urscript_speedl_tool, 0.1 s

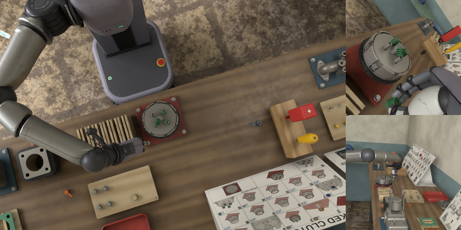R -121 1013 16, 0 100 -1, 95 0 32, 9, tips 13 27 104, 20 48 105, 5 50 105, -9 35 49. Base. Camera 1122, 0 99 11, 100 0 0

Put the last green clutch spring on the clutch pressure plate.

speedl(in_tool([0.096, 0.134, -0.036, 0.00, -0.01, -0.72]), a=5)
rq_move(255)
set_thumb([0.000, 0.000, 0.000])
set_index([0.000, 0.000, 0.000])
set_middle([0.000, 0.000, 0.000])
set_ring([0.000, 0.000, 0.000])
set_base([0.000, 0.000, 0.00])
